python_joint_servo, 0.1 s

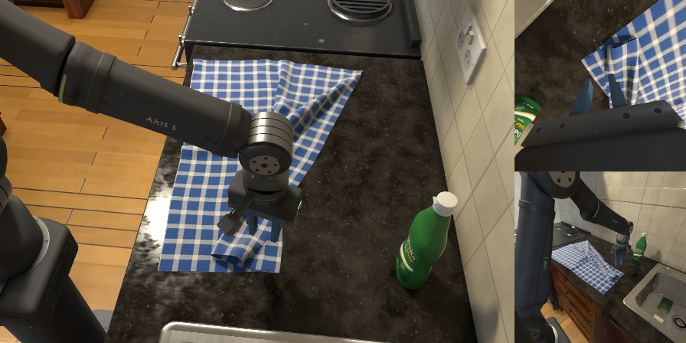R joints 89 28 85 0 66 -74, 26 -527 85, 0 0 -100, 27 96 0, 30. Camera -416 -554 790, 63 6 -77, 10 -100 1
arm.servo_j([1.560, 0.491, 1.489, 0.002, 1.158, -1.288])
arm.gripper.move(0.030)

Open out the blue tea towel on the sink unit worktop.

arm.servo_j([1.523, 0.533, 1.529, 0.013, 1.103, -1.169])
